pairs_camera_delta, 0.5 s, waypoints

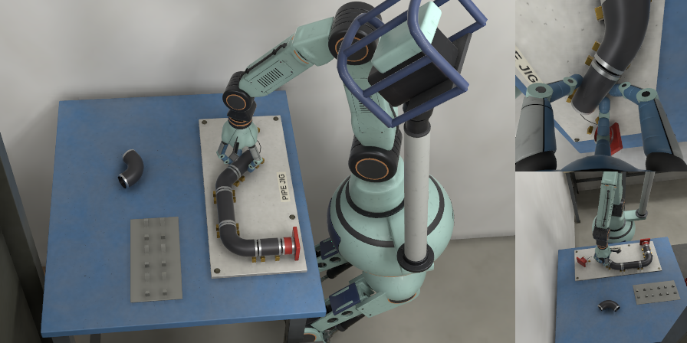R -48 -30 2062, -3 64 77, -78 -50 38, 34, tips 0 -38 147, 13 14 144, -12 14 143. Camera 2453, 4 -65 -76

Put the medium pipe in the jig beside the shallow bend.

position x=+0 y=+0 z=+0 grip=+12 thumb thumb_x=+0 thumb_y=-8 thumb_z=+0 index index_x=+11 index_y=+5 index_z=+1 middle middle_x=-11 middle_y=+5 middle_z=+1
